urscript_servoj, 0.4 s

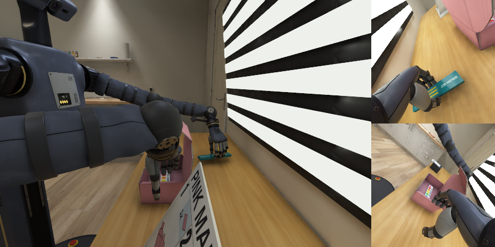R joints 55 61 -58 100 115 -71 -65, 463 -216 140, -1 16 -99, -6 99 16, 69, tips 15 5 124, 21 88 125, 4 88 125, -12 89 121, -28 91 109. L joints 67 23 -64 35 101 -69 -74, 680 205 38, 0 0 -100, -28 96 0, 32, tips 15 -21 124, 21 -69 125, 4 -69 125, -12 -68 122, -27 -66 110. Torso joints 656. Base. Camera 523 -605 376, 1 98 -22, 100 -1 2
servoj([0.9593, 1.0698, -1.0165, 1.7529, 2.0121, -1.2324, -1.1417]) # right
rq_move(73) # right
set_thumb([0.015, 0.005, 0.124]) # right
set_index([0.021, 0.088, 0.125]) # right
set_middle([0.004, 0.088, 0.125]) # right
set_ring([-0.012, 0.089, 0.121]) # right
set_little([-0.028, 0.091, 0.109]) # right
servoj([1.1723, 0.4045, -1.1135, 0.6103, 1.7543, -1.1983, -1.2937]) # left
rq_move(169) # left
set_thumb([0.015, -0.021, 0.124]) # left
set_index([0.021, -0.069, 0.125]) # left
set_middle([0.004, -0.069, 0.125]) # left
set_ring([-0.012, -0.068, 0.122]) # left
set_little([-0.027, -0.066, 0.110]) # left
set_torso([0.656])
set_base([0.000, 0.000, 0.0000])

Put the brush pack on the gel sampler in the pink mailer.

servoj([0.9617, 1.0711, -1.0152, 1.7554, 2.0131, -1.2341, -1.1386]) # right
rq_move(72) # right
set_thumb([0.015, 0.005, 0.125]) # right
servoj([1.1676, 0.6481, -1.1768, 1.0097, 1.7397, -1.0989, -0.9516]) # left
rq_move(208) # left
set_thumb([0.015, -0.029, 0.123]) # left
set_index([0.021, -0.065, 0.125]) # left
set_middle([0.004, -0.068, 0.125]) # left
set_ring([-0.012, -0.069, 0.121]) # left
set_torso([0.655])
set_base([0.000, 0.000, 0.0003])
